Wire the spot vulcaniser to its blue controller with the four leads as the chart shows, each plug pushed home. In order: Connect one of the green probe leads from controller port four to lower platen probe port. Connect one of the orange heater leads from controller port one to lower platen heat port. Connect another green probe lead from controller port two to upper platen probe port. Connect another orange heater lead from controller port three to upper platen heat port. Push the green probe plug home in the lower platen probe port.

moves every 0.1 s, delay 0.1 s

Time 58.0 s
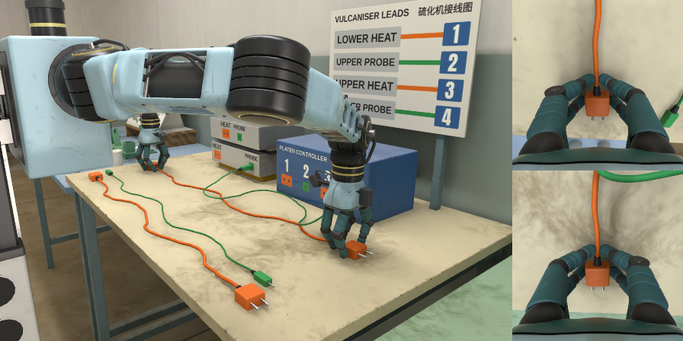C516 R542589435500600500577500564004t519491632i519511633m481525631r481475632e503508375 L413589588499600500424500435004t519508633i519489632m481474632r481525632e343512564

Rt500519489i500472484m500473489r500528489 Lt500483491i500522488m500522492r500478492
Rt500526484i500463474m500462481r500538481 Lt500474486i500532479m500533485r500466485
Rm500463482 Lt500472484i500535476m500536482r500464482
Ri500464475
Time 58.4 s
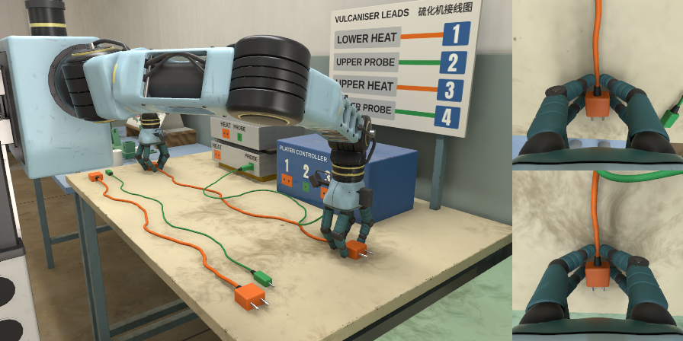C516 R543589435500600500577500564002t519491632i519510632m481523631r481477631e503508375 L413589588499600500424499435003t519509632i519490632m481476631r481523631e343512564

Lt500473484
hold
R499499499
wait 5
L500500499
hold
hold
R499498499500499500500 L500499499500501500500
R499497499500498500500 L500497499500502500500
R498495498500496500500 L501494499500503500500
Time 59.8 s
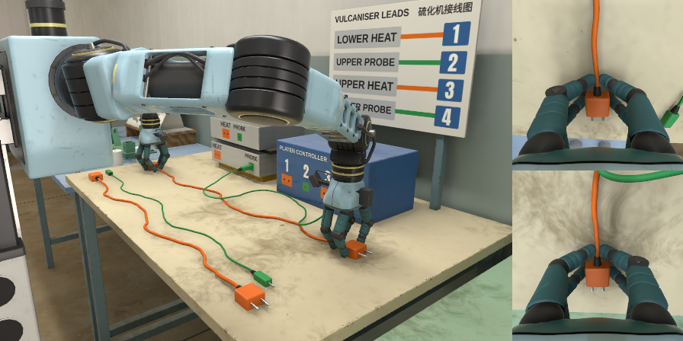C516 R542589435500600499576500565002t519491632i519509632m481523631r481477631e503508375 L414589588499600500424499436002t519509632i519490632m481477631r481523631e343512564

R496493497500494500500 L502491499500505500500
R494490496500492500500 L503488498501506500500
R492488495500490500500 L503486498501508500500
R491486495500488500500 L505484497501510500500
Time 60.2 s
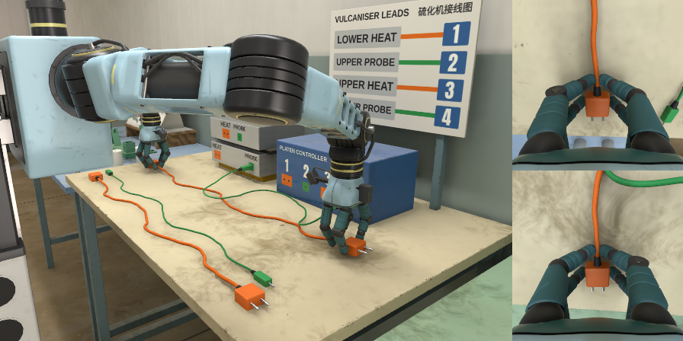C516 R542587434500600499573500568002t519491632i519509632m481523631r481477631e503507373 L414587588499600500421499439002t519509632i519490632m481477631r481523631e343511564

R491485495500486500500 L506484497500512500500
R489486497500484500500 L507487497500514500500
R488488497500482500500 L508490497500516500500
R487490498500480500500 L509494497500517500500
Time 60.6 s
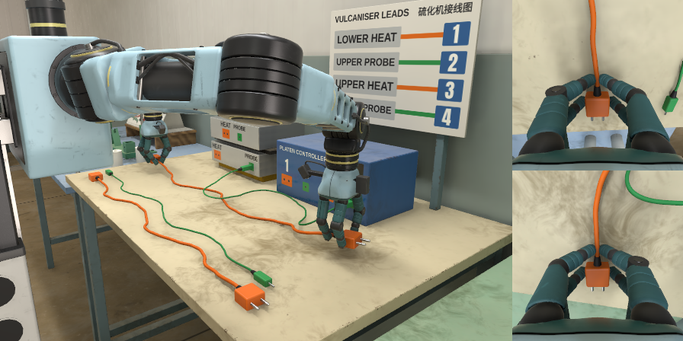C516 R539582433500600500561500579002t519491632i519509632m481523631r481477631e501507370 L416582587499600501413500450002t519508632i519490632m481477631r481523631e344511565

R486492498500479500500 L510496496500517500500
R486492499499479500500 L510498495500518500500
R485493501500479500500 L509498495500518500500
R484493503500479501500 L510498495500518500500
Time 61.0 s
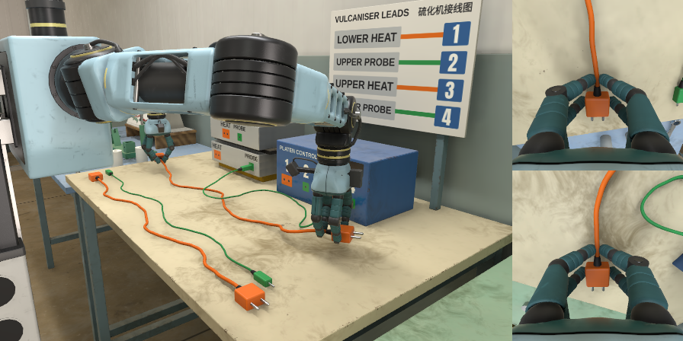C516 R535580433501600499542500591002t519491632i519509632m481523631r481477631e499507367 L420581586499600501406500467002t519508632i519490632m481477631r481523631e346511566

R484494504500479501500 L510498495500517500500
R483494505500479501500 L511498494500517500500
R483495506500479500500 L511499494500518500500
R482496507500479500500 L512499494500518500500
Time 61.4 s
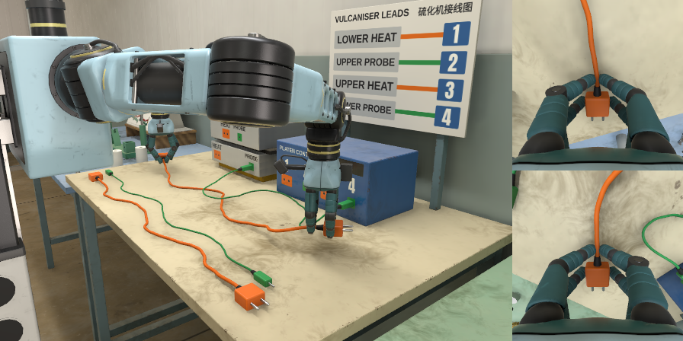C516 R530578434500600500521500598002t519491632i519509632m481523631r481477631e498507366 L423580584499600501401499485002t519508632i519490632m481477631r481523631e349511567

R482496508500479500500 L512498494500518500500
R482496510500479500500 L512498494500517499500
R481496513500479500500e504493507 L512498494500518499500
R481498515500480500500e507493511 L512498494500518499500
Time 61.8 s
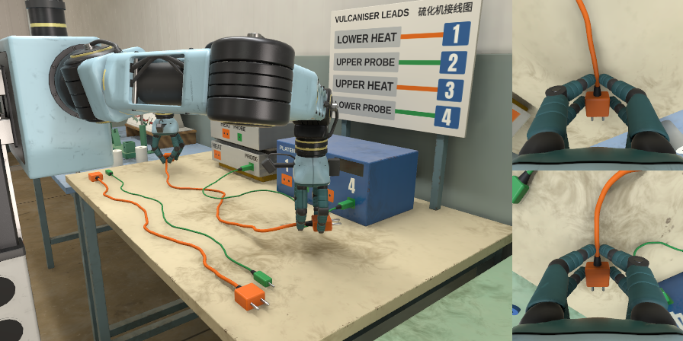C516 R525577437501600500499500600002t519491632i519509632m481523631r481477631e498507366 L427580583500600501400499504002t519508632i519490632m481477631r481523631e352511568

R481499517500480500500e508494512 L512498494500518500500
R481500521500480501500 L513498495500517500500
R480500527500480501500 L514499495500517500500
R478501536500479501500 L514499495500518500500
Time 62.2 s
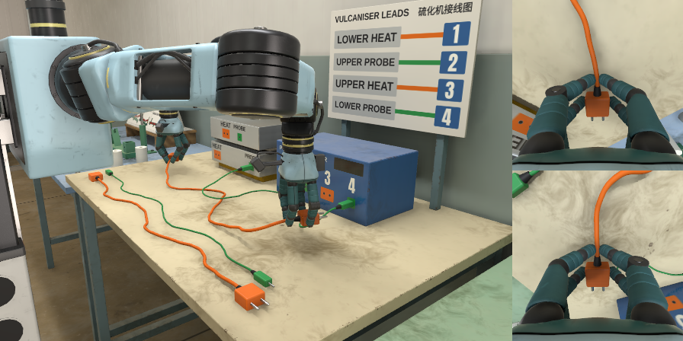C516 R520577442501600499481501598002t519491632i519509632m481523631r481477631e500505370 L430580581500600501402500520002t519508632i519490632m481477631r481523631e355511569

R475502545500479500500 L514500495500518500500e515497504
R473502555501479500500 L514499496500518500500
R473501562501480500500 L514499497500517500500
R473502564501483500500e518494564 L514498497501518499500
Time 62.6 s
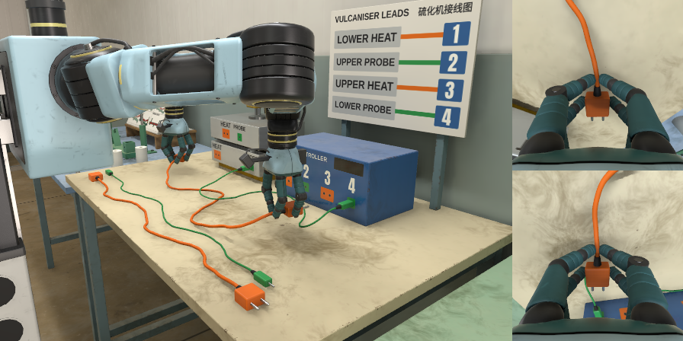C516 R513577454501600499460501592002t519491632i519509632m481523631r481477631e506503381 L435580580500600501407499538002t519508632i519490632m481477631r481523631e360511570

R475502562501486500500e513494565 L514499498501518499500
R478502558501491500500 L515499498501517499500
R482501553501494500500 L516499499500517500500
R488501551 L517499500500516500500
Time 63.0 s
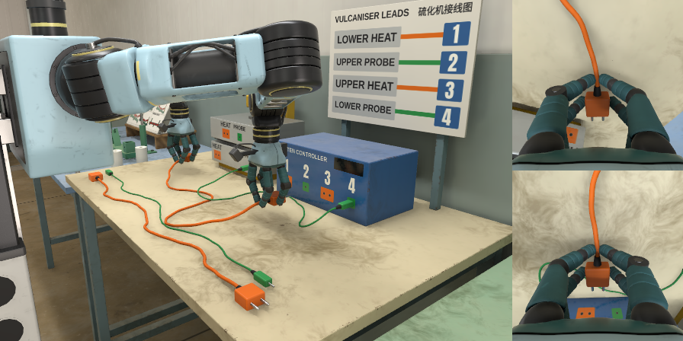C516 R505578476501600499445501583002t519491632i519509632m481523631r481477631e511502400 L440580580500600501417500556002t519508632i519490632m481477631r481523631e364510571

R494502549501498500500 L516499502500515500500
R499503547 L516500502500514500500
R502504544501499500500 L515500502500513500500
R504504539 L515500502500511500500
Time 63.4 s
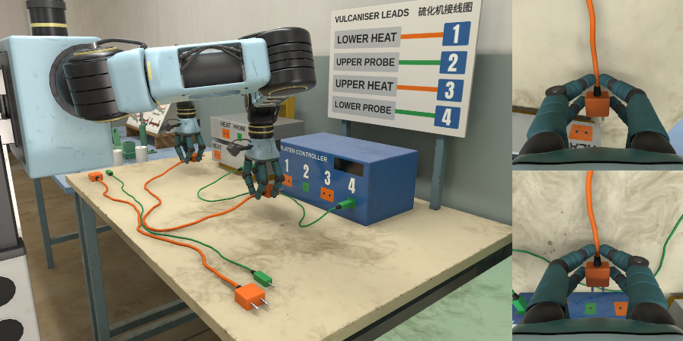C516 R503579491500600499442501582002t519491632i519509632m481523631r481477631e511503416 L445580580500600501427500569002t519508632i519490632m481477631r481523631e369511571

R505503535 L514500501500510500500
R506502530e492504529 L512500502501509499500
R506501526 L511500502501508499500
R506501521 L508499502501507499500
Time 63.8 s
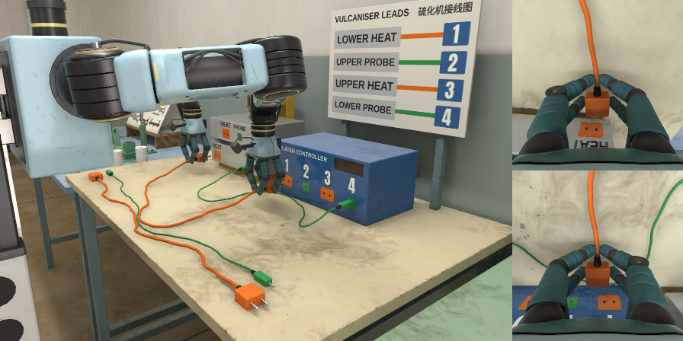C516 R504580502500600499442501581002t519491632i519509632m481523631r481477631e508505427 L449580581500600501435500576002t519508632i519490632m481477631r481523631e374511571

R505501518 L506499502500506500500
R504501513 L504499501
R503500509 L503500501500503500500
R501500505
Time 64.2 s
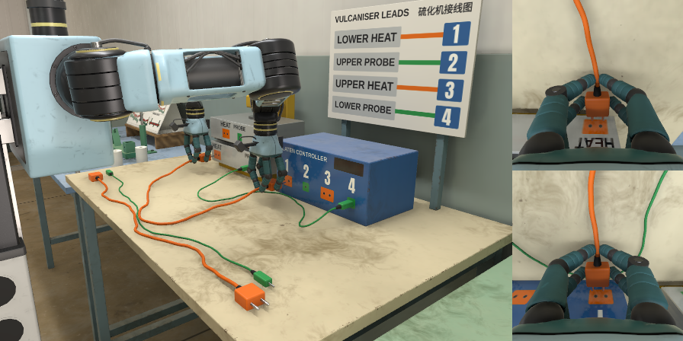C516 R506581508500600499442501581002t519491632i519509632m481523631r481477631e506506433 L451580582500600501440500580002t519508632i519490632m481477631r481523631e376511571

hold
hold
L500499498
hold
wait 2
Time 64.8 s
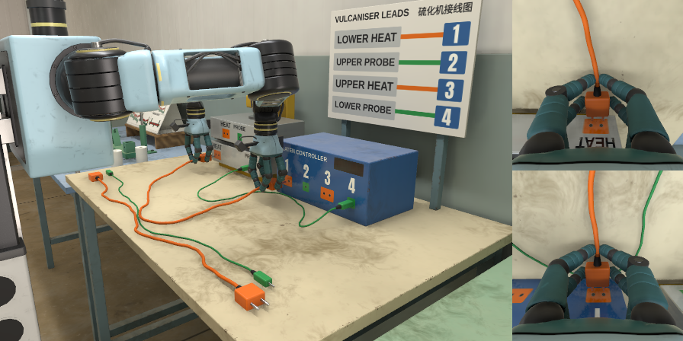C516 R506581509501600499442501582002t519491632i519509632m481523631r481477631e506506435 L451581583501600501441500581002t519508632i519490632m481477631r481523631e376511571

hold
R501499498 L500498498
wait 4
R500499499 L500498499500501501500
L501497499
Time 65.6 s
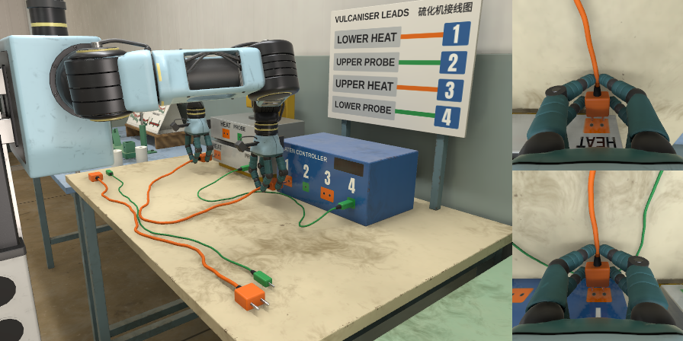C516 R507581509500600499442501582002t519491632i519509632m481523631r481477631e506506434 L452580582501600501441500581002t519508632i519490632m481477631r481523631e377511571

R501499500500499501500 L502496500500501502500
R501498501499499502500 L503496500500501502500
R501498501 L504497500500501502500
R501498501 L504498500
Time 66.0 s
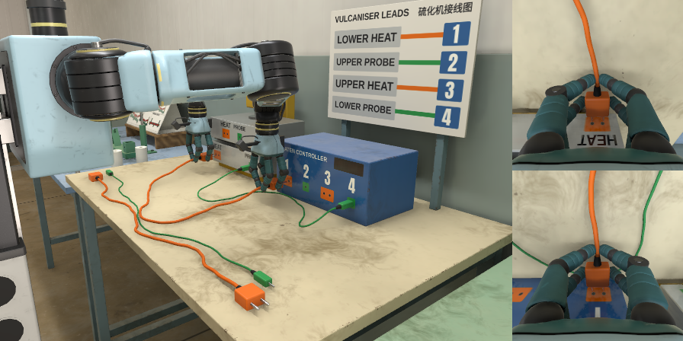C516 R507581509500600499442501581002t519491632i519509632m481523631r481477631e506507435 L452580583499600500442499581002t519508632i519490632m481477631r481523631e378511571

L503498499500501501500
hold
hold
L499499499
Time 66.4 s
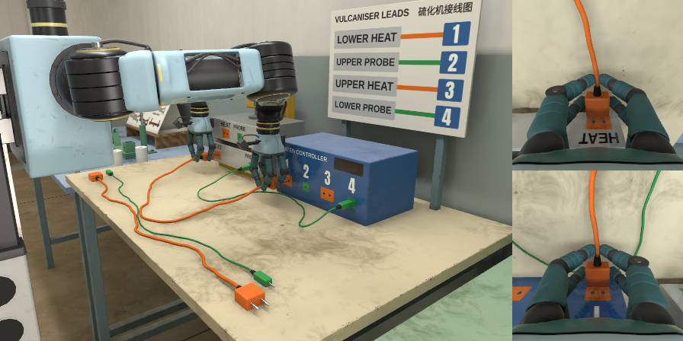C516 R507581510499600498441501581002t519491632i519509632m481523631r481477631e505507436 L453579583498600500443498582002t519508632i519490632m481477631r481523631e380511571

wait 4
L500499499
R501499499 L500500500
hold
L501500500
R501500499 L501499500
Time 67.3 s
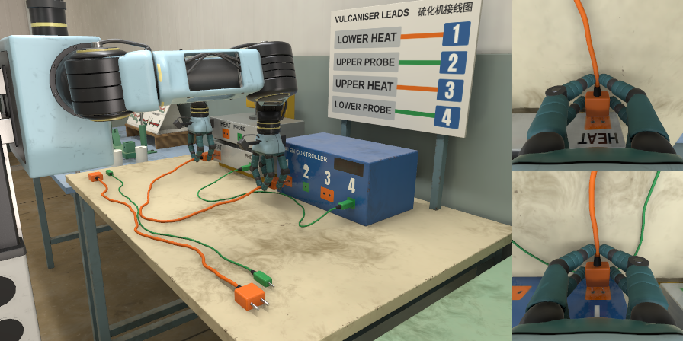C516 R507581510499600498441501581002t519491632i519509632m481523631r481477631e505507436 L453580583498600500443498582002t519508632i519490632m481477631r481523631e380511571

R501500500 L501499501
R501500500 L501498501
R502499501 L502498501
R502499501 L503499501
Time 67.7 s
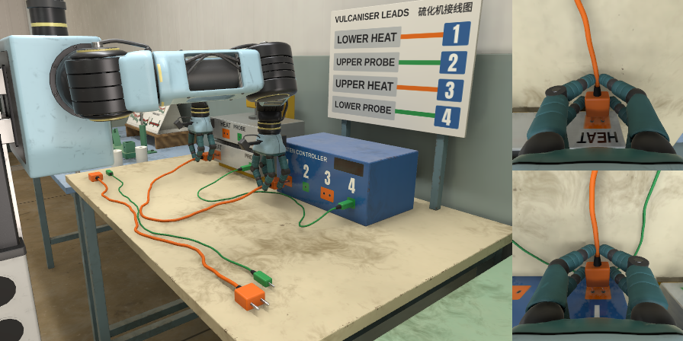C516 R508581510499600498441501581002t519491632i519509632m481523631r481477631e505507436 L454580584498600500443498582002t519508632i519490632m481477631r481523631e380511571

R503499501 L503499501
R503499501 L503499501
R503499501 L503498501
R502499501
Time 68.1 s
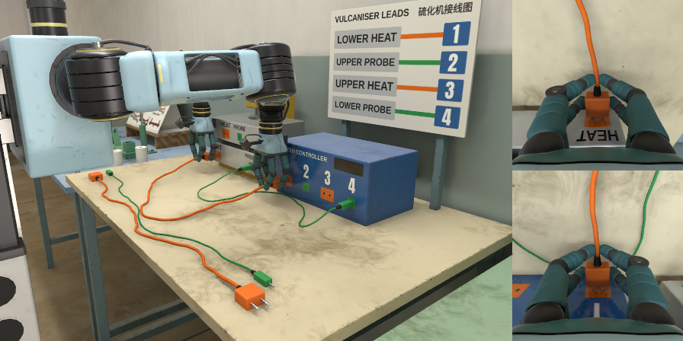C516 R509581511499600498441501581002t519491632i519509632m481523631r481477631e505507437 L455580585497600500443498582002t519508632i519490632m481477631r481523631e382511571

hold
hold
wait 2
R501499500
R502499500
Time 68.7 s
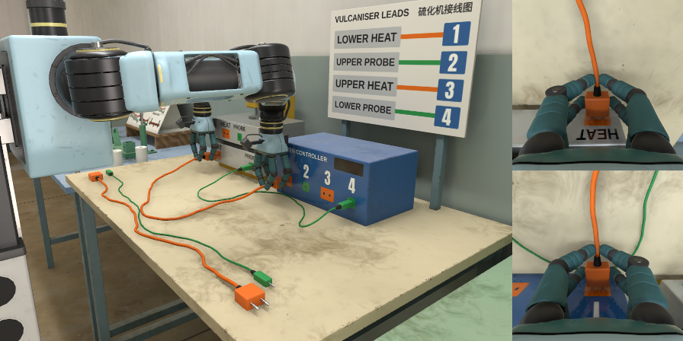C516 R509581512499600498442501581002t519491632i519509632m481522631r481477631e504508437 L455579585497600500443498582002t519508632i519490632m481477631r481523631e382511571

R504499501
R504499501
R505499502
R505499502
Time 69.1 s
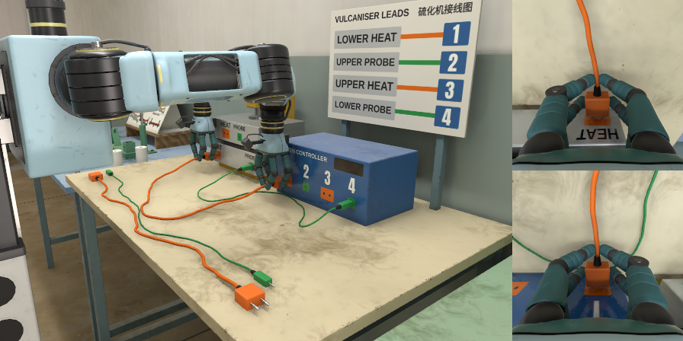C516 R510581512499600498441501581002t519491632i519509632m481522631r481477631e504508438 L455579585497600500443499582002t519508632i519490632m481477631r481523631e382511571

R505499502
R505499501
R505499502
R505499502
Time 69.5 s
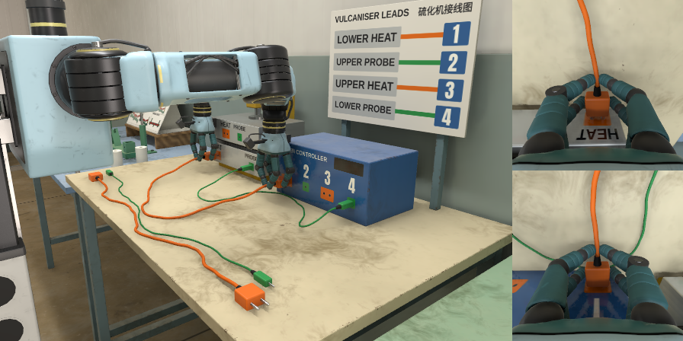C516 R511581513498600498441501581002t519491632i519509632m481523631r481477631e504508439 L455579585497600500443499582002t519508632i519490632m481477631r481523631e382511571

R506499503
R507500504
R508500504
R508500505
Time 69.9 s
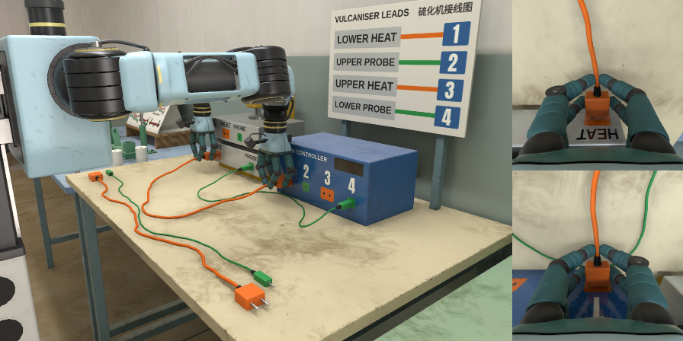C516 R511581513498600498441501581002t519491632i519509632m481522631r481477631e503509440 L455579585497600500443499582002t519508632i519490632m481477631r481523631e383511571

L501500500
hold
R505499502
L501499500
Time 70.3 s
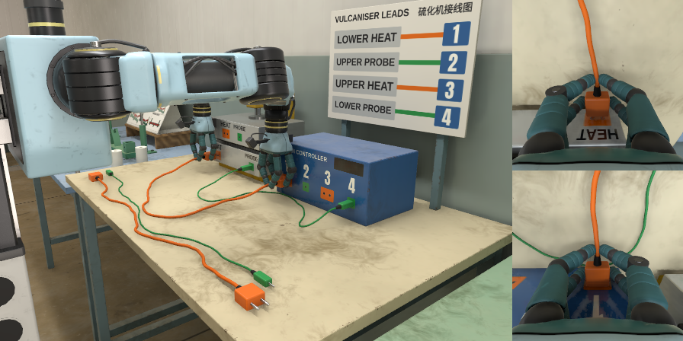C516 R512581514498600498441501581002t519491632i519509632m481522631r481477631e503509441 L455579585497600500443498582001t519508632i519490632m481477631r481523631e383511571

hold
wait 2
R504499501
R503499500
R502499500
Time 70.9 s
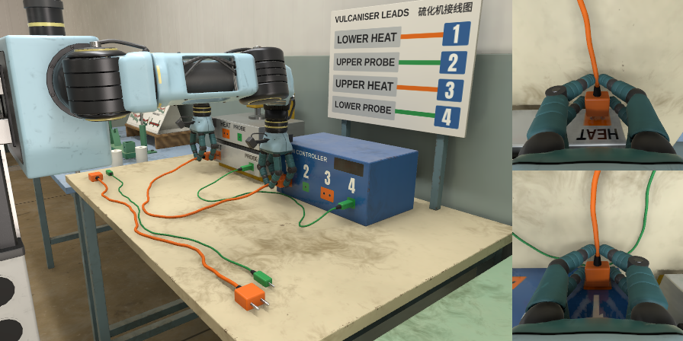C516 R512581514498600498442501581002t519491632i519509632m481522631r481477631e503509441 L455579585497600500443498582001t519508632i519490632m481477631r481523631e383511571

R501499499
R500499499
R499499499
hold
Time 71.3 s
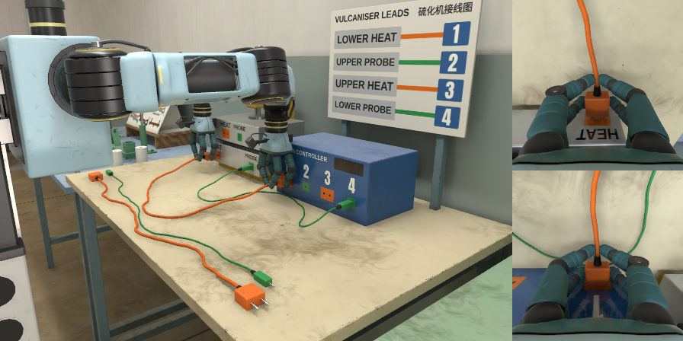C516 R512581514499600498442501581002t519491632i519509632m481522631r481477631e503509440 L455580585497600500443498582001t519508632i519490632m481477631r481522631e383511571

hold
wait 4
L502499500
L503499501
L504499502
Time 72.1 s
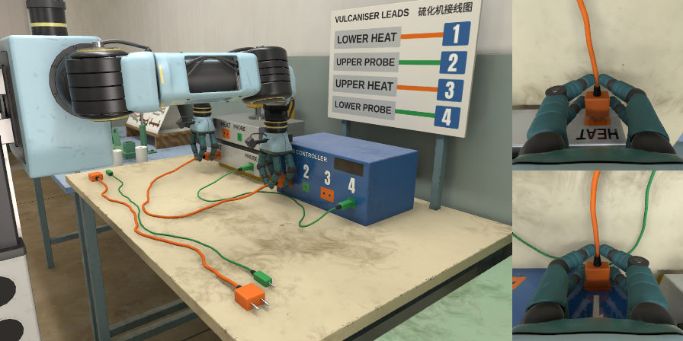C516 R512581514499600498442501581002t519491632i519509632m481522631r481477631e503509440 L455579585497600500443498582001t519508631i519490632m481477631r481522631e382511571

L505499502
L505499503
L505499503
L504499503
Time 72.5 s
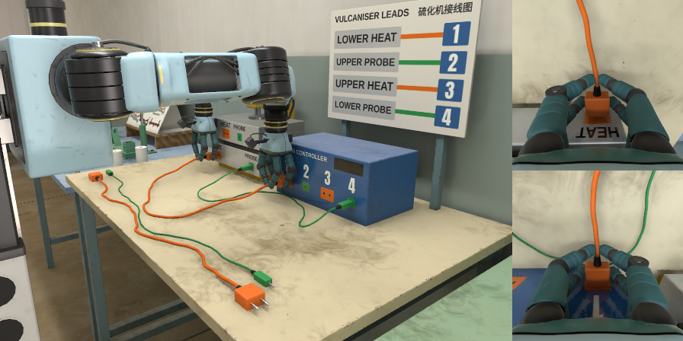C516 R512581514499600498442501581002t519491632i519509632m481522631r481477631e503509440 L456580586497600500443498582001t519508631i519490632m481477631r481523631e384511571

L504499503
L505499503
L506499503
L507499504
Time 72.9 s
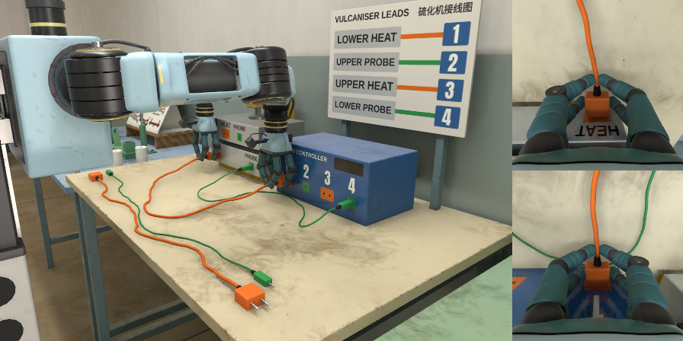C516 R512581514499600498442501581002t519491632i519509632m481522631r481477631e503509440 L457580586497600500443499582001t519508631i519490632m481477631r481522631e385512570

L508499505
L509499505
L508499505
hold
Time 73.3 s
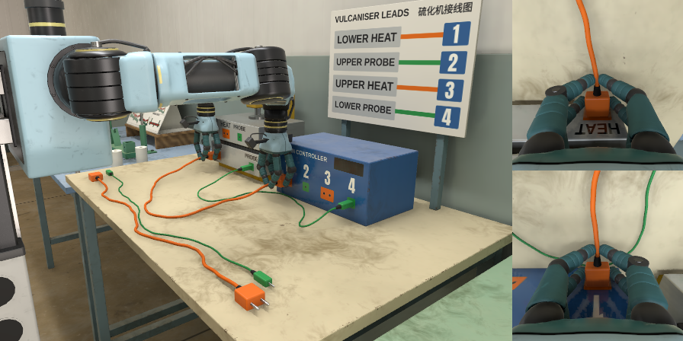C516 R512580514499600498442501581002t519491632i519509632m481522631r481477631e503509440 L458580587497600500443498582001t519508632i519490632m481477631r481522631e387512570

hold
hold
hold
L504499502e503495500
Re499497500 L502499501e499496499
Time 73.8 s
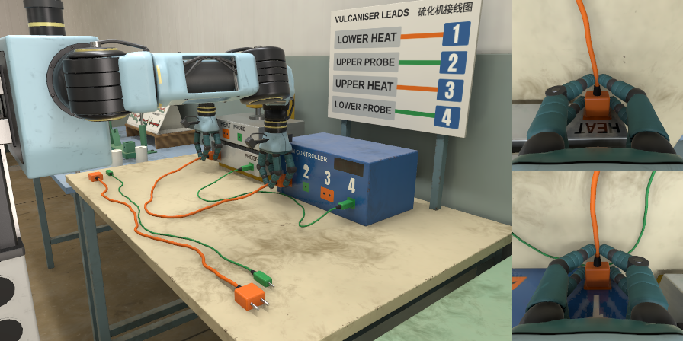C516 R512580514499600498442501581002t519491632i519509632m481522631r481477631e503509440 L458580587497600500443498582001t519508632i519490632m481477631r481522631e387512570

R499499499 L500499500
R498499498 L499499499
R497499497 L498498498
R496499497 L498498497
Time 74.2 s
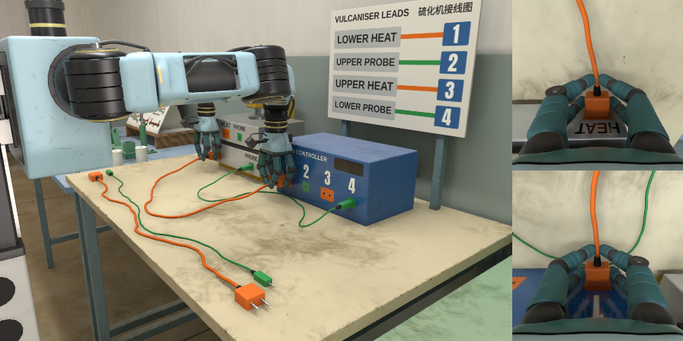C516 R512580514499600498442501581002t519491632i519509632m481522631r481477631e503508440 L458580587497600500443498582001t519508632i519490632m481477631r481522631e386511570

L498498497
hold
hold
hold
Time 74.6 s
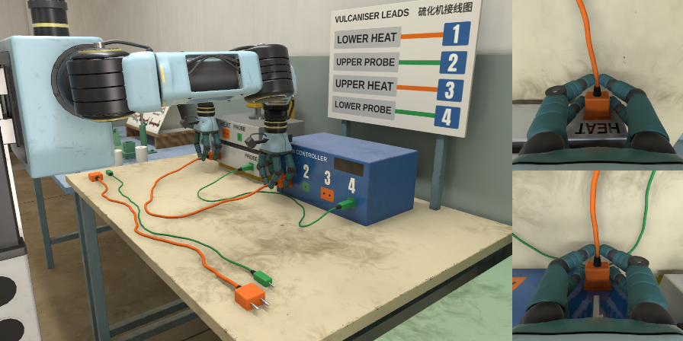C516 R512581514499600498442501581002t519491632i519509632m481522631r481477631e504508439 L458580587497600500443498582001t519508632i519490632m481477631r481523631e385511571

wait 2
R497499497t500525485i500465476m500465482r500536482 L497498497
Rt500515491i500477486m500474489r500527489
R498499497t500493498i500502497m500494498r500507497
Rt500480499i500522499m500509500r500492499
Rt500476500i500526500m500511500r500490500
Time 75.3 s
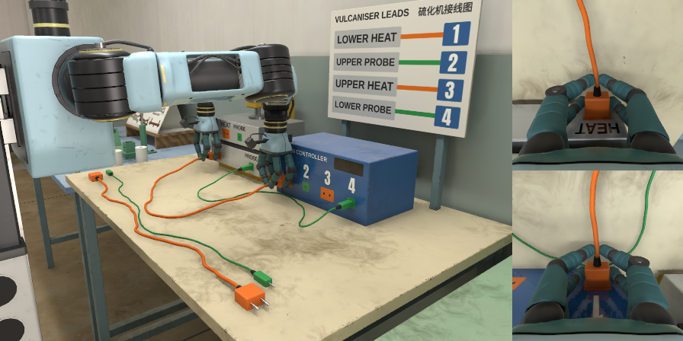C516 R512581514499600498442501581003t519490631i519509631m481523631r481476631e504508439 L458580587498600500443499582001t519508632i519490632m481477631r481523631e384511571

Ri500523500m500512500r500490500
Rt500492500i500510500m500506500r500494500
Rm500502500r500498500
Rr500501500
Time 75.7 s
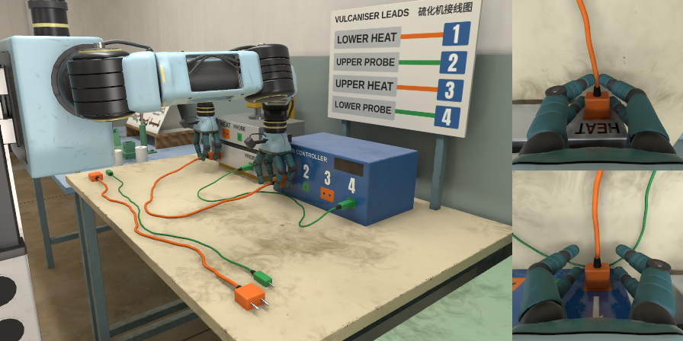C516 R512581513499600498441501581050t519467631i519533631m481533631r481466631e504508439 L458580587498600500443499582001t519508631i519490632m481477631r481523631e385511571

Rr500501500
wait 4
R498498497
hold
hold
hold
L499498498
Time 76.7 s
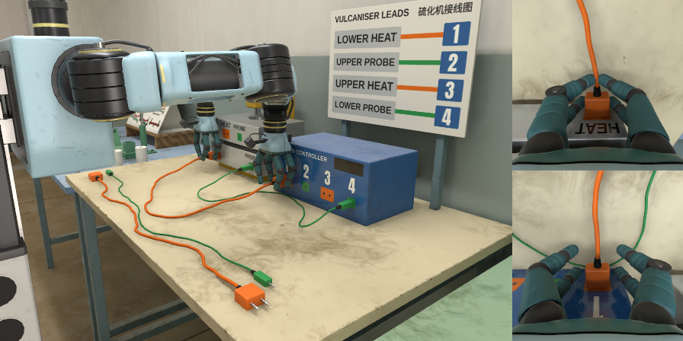C516 R511580513499600498441501581051t519467631i519534631m481534631r481467631e504508439 L458580587498600500443499582001t519508631i519490632m481477631r481523631e385511571

hold
hold
hold
L499499498
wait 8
Lt500477487i500532479m500533485r500468484
L498499497t500494495i500514491m500518493r500482493
Lt500516499i500488498m500499499r500502499
